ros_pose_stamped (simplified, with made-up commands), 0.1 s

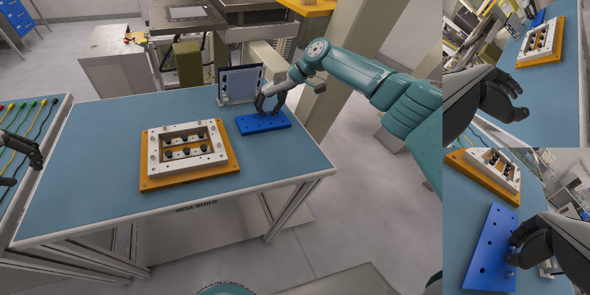R 621 -301 33, 1 1 -100, 35 94 2, 22, tips 15 28 124, 24 65 125, 6 65 125. L 450 320 136, 3 -3 -100, -70 71 -4, 29, tips 15 -25 124, 23 -69 125, 6 -69 126. Base. Head -14 50. Camera 164 -18 445, 63 -16 -76, -24 -97 0
right_pose: {position: {x: 0.6210, y: -0.3011, z: 0.0331}, orientation: {x: 0.177, y: 0.984, z: 0.008, w: 0.001}}
right_gripper: {position: 0.0219}
right_thumb: {thumb_x: 0.0150, thumb_y: 0.0282, thumb_z: 0.1245}
right_index: {index_x: 0.0240, index_y: 0.0647, index_z: 0.1252}
right_middle: {middle_x: 0.0059, middle_y: 0.0654, middle_z: 0.1252}
left_pose: {position: {x: 0.4500, y: 0.3200, z: 0.1365}, orientation: {x: -0.381, y: 0.924, z: -0.018, w: 0.006}}
left_gripper: {position: 0.0292}
left_thumb: {thumb_x: 0.0151, thumb_y: -0.0248, thumb_z: 0.1244}
left_index: {index_x: 0.0234, index_y: -0.0689, index_z: 0.1251}
left_middle: {middle_x: 0.0063, middle_y: -0.0690, middle_z: 0.1256}
base: {forward: 0.0000, left: 0.0000, turn_left: 0.000}
head: {pan: -0.243, tilt: 0.871}

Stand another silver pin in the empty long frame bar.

right_pose: {position: {x: 0.6210, y: -0.3009, z: 0.0311}, orientation: {x: 0.177, y: 0.984, z: 0.008, w: 0.001}}
right_gripper: {position: 0.0116}
right_thumb: {thumb_x: 0.0149, thumb_y: 0.0342, thumb_z: 0.1245}
right_index: {index_x: 0.0240, index_y: 0.0607, index_z: 0.1252}
right_middle: {middle_x: 0.0069, middle_y: 0.0604, middle_z: 0.1252}
left_pose: {position: {x: 0.4503, y: 0.3199, z: 0.1364}, orientation: {x: -0.381, y: 0.924, z: -0.018, w: 0.006}}
left_gripper: {position: 0.0293}
left_thumb: {thumb_x: 0.0153, thumb_y: -0.0248, thumb_z: 0.1244}
left_index: {index_x: 0.0236, index_y: -0.0691, index_z: 0.1256}
left_middle: {middle_x: 0.0062, middle_y: -0.0691, middle_z: 0.1256}
base: {forward: 0.0001, left: -0.0001, turn_left: 0.000}
